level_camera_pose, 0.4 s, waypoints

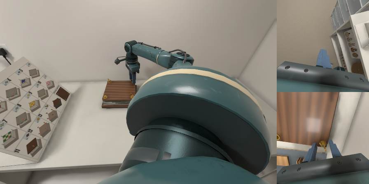R -38 444 651, 0 100 -1, -39 0 92, 40. L -468 322 -138, -33 93 17, 44 0 90, 0. Base. Head -64 40. Camera 524, 0 64 77, 100 0 0
R491611413500600499461500592040 L383580215467593517544500590000 B500500500 E500500

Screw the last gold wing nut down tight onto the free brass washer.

R491611413500600499461500592026
